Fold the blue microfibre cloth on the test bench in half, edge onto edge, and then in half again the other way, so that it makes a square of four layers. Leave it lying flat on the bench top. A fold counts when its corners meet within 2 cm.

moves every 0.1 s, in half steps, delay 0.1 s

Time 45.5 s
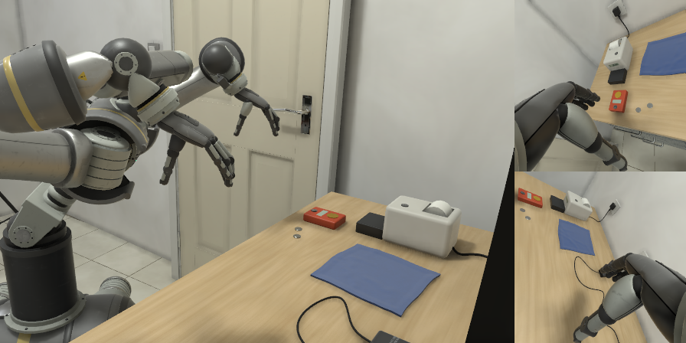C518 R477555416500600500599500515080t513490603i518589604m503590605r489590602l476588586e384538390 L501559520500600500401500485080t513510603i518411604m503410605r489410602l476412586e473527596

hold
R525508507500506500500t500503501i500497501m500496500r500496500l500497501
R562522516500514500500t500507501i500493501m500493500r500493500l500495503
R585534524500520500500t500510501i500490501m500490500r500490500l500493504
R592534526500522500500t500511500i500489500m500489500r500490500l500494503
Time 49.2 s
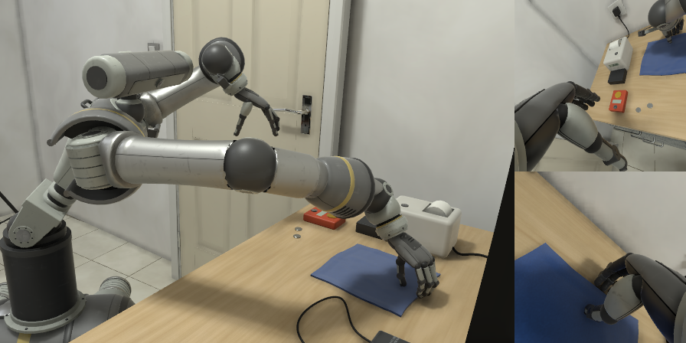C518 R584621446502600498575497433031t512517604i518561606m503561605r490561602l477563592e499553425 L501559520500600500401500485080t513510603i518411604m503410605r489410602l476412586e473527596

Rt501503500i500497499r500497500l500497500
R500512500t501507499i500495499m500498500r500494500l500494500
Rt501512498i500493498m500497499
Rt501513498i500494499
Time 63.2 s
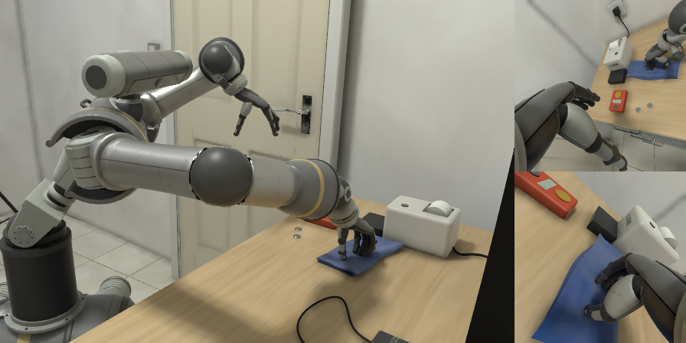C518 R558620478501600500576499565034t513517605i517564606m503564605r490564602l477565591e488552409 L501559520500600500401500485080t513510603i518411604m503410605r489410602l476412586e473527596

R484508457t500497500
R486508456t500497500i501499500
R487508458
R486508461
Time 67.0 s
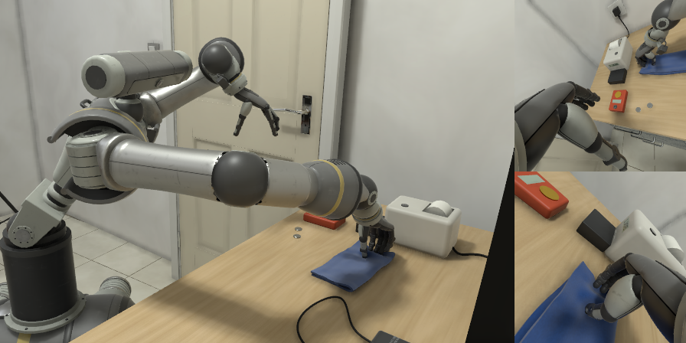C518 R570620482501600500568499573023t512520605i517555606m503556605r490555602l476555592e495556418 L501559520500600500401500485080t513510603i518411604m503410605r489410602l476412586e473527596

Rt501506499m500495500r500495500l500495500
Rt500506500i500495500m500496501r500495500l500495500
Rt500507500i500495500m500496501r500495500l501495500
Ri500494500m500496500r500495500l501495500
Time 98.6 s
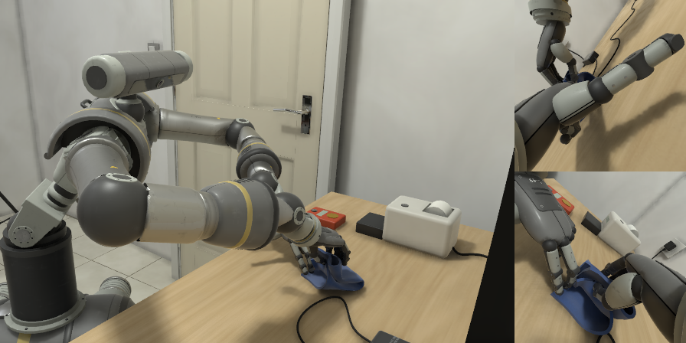C518 R538613451515598511578482560000t518547597i520560607m503556608r489560602l477564592e455556383 L525624470522596484454525585071t603494530i517410604m503410605r492468549l484475554e489573573

R500490500493508511500 Ll500498496
R501490502492506509500 Ll500497496
R501492502494504506500 Ll500497496
Ll500497497
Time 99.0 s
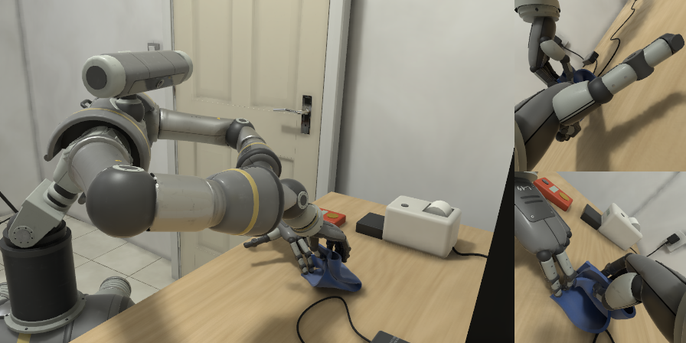C518 R537611452508600505582490557000t518547598i520560607m503555608r489560602l477564592e458553384 L525624470522596484454525585071t603494530i517410604m503410605r492468549l483472550e489573573

Ll499497497
hold
L500504500502500499500
L497504499506498494500
L497504499512496486500
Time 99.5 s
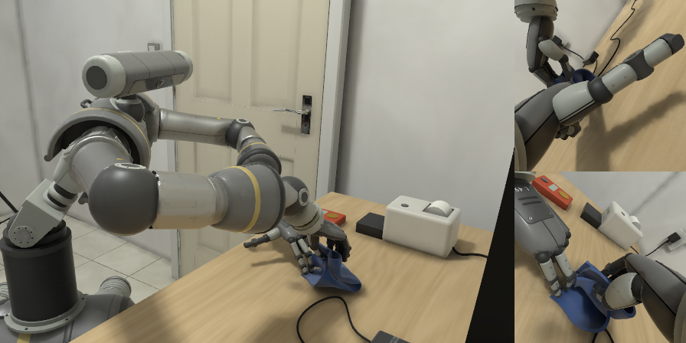C518 R538611452507600505582491557000t518547598i520560607m503555608r489560602l477564592e459553385 L525625470522596484454525585071t603494530i517410604m503410605r492468549l482469546e489573573

L497504497513494481500
L497502497512494479500
L497502499512494479500
L497502499511494482500
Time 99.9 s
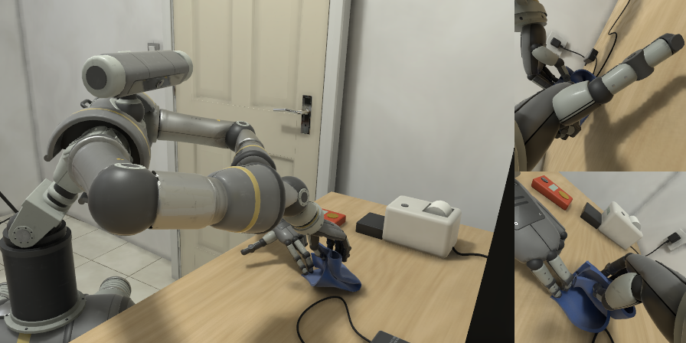C518 R538611452507600505582491557000t518547598i520560607m503555608r489560602l477564592e459553385 L524624470535593492454525585072t603494530i517410604m503410605r492468549l482469546e489575571

R499500498502496499500 L503502501507496489500
R502502499502494499500 L508502504
R502502499500494500500 L512502505
R502502499500492500500 L512502505
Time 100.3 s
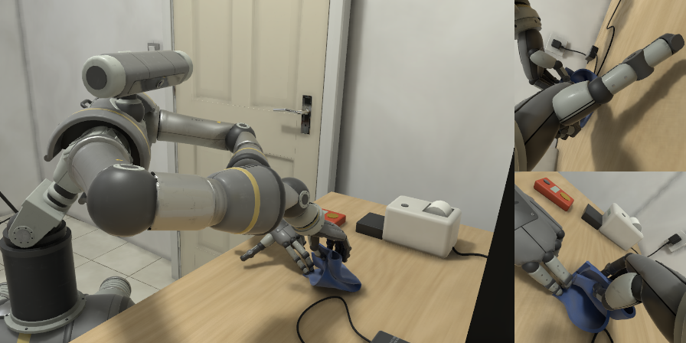C518 R538611451507600506581491558000t518547598i520560607m503555608r489560602l477564592e458553385 L525624470544590498454524585072t603494530i517409604m503410605r492468549l482469546e489576569

R502500499500492500500 L510502505
R502500499500492500500 L510502505
hold
hold
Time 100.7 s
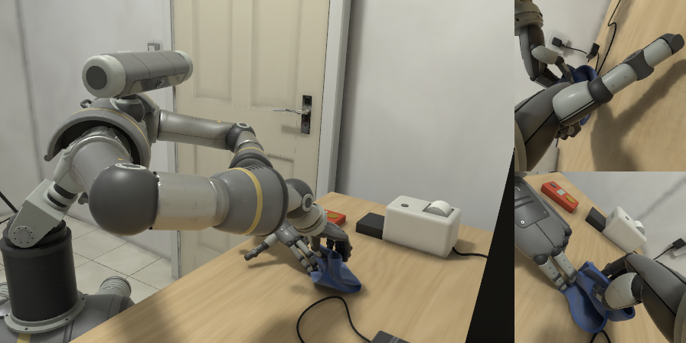C518 R538611451507600506577491563000t518547598i520560607m503555608r489560602l477564592e459553385 L527624471544590498454524585072t603494530i517409604m503410605r492468549l482469546e489575570

hold
R495504506 L500502508
R493506513 L500502515
R494504514 L501502516e498492513
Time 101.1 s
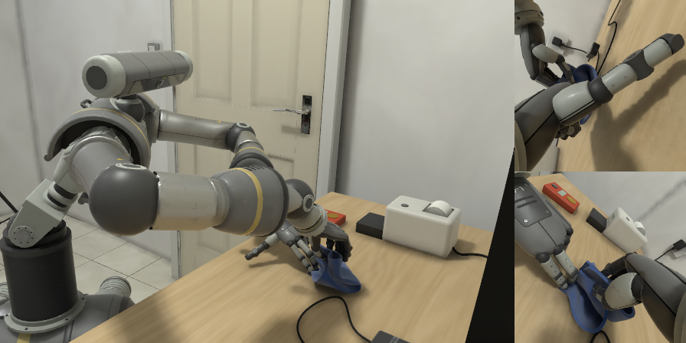C518 R538611452507600506577491564000t518547598i520560607m503555608r489560602l477564592e459553385 L528624472544590498454524585072t603494530i517409603m503410605r492468549l482469546e489575570

R494504514 L501502516e498492513
R494506514 L499502517e498496515
R494506514 L499502517
R495506512 L501502516
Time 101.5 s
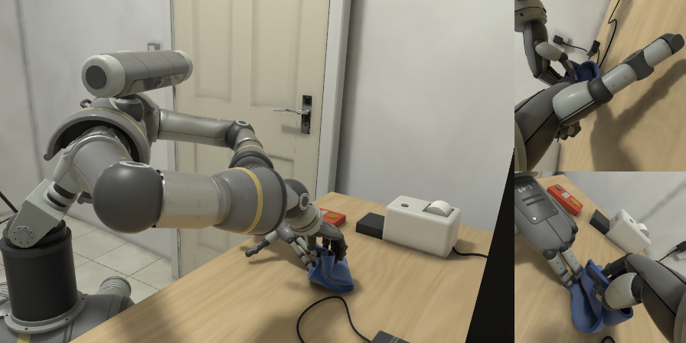C518 R536612455507600506577491564000t518547598i520560607m503555608r489560602l477564592e460552385 L527625476544590498454524585072t603494530i517409603m503410605r492468549l482469546e489574574

R495504510 L500502513
L500502508
R499502503
hold
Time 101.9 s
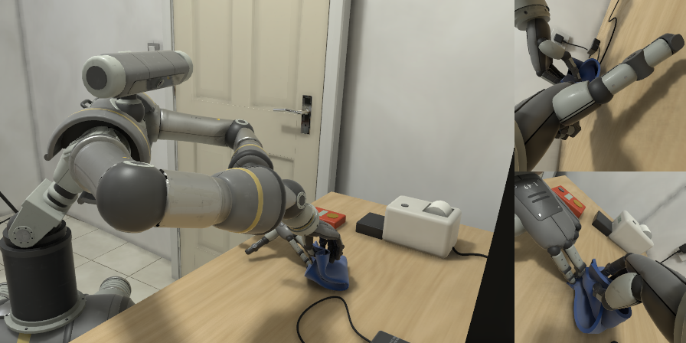C518 R535613457507600506577491564000t518547598i520560607m503555608r489560602l477564592e461552386 L527625478544590498454524585072t603494530i517408603m503410605r492468549l482469546e488574576

hold
Rt498494504
R502500499t496479507
Rt496473507i498482495
Ri498482494
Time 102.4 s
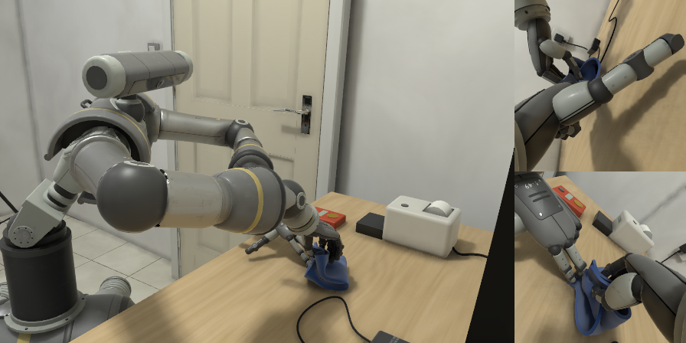C518 R535613457507600506577491564001t518540601i519555606m503552607r489560602l477564592e461552386 L527625478544590498454524585072t603494530i517408603m503410605r492468549l482469546e488574576

Ri498488494
Ri499493496
hold
hold
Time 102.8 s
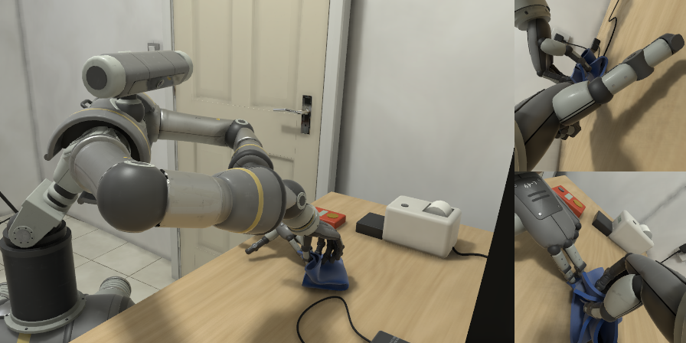C518 R535613457507600506577491564011t514519605i517537599m503548605r489560602l477564592e461552386 L527625478544590498454524585072t603494530i517408603m503410605r492468549l482469546e488574576

hold
R491496499 L495492510
R480492498 L489482518
R476486497 L486478521
R477482495 L488478523
